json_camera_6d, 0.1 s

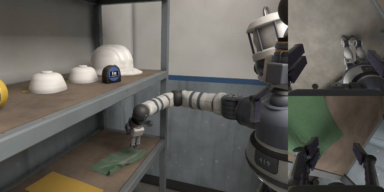R -66 220 1159, -23 65 72, -32 -75 58, 72. L 269 71 447, 0 97 23, -39 -21 90, 120. Camera 1309, 0 -97 -23
{"right": {"position": [-0.066, 0.220, 1.159], "rotation": [-0.919, 0.099, -0.381, -0.320, -0.750, 0.579], "gripper": 0.072}, "left": {"position": [0.269, 0.071, 0.447], "rotation": [-0.921, 0.092, -0.378, -0.389, -0.214, 0.896], "gripper": 0.120}}

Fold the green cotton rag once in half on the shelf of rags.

{"right": {"position": [-0.081, 0.222, 1.166], "rotation": [-0.967, 0.060, -0.246, -0.203, -0.763, 0.613], "gripper": 0.072}, "left": {"position": [0.269, 0.071, 0.447], "rotation": [-0.921, 0.093, -0.378, -0.389, -0.214, 0.896], "gripper": 0.120}}
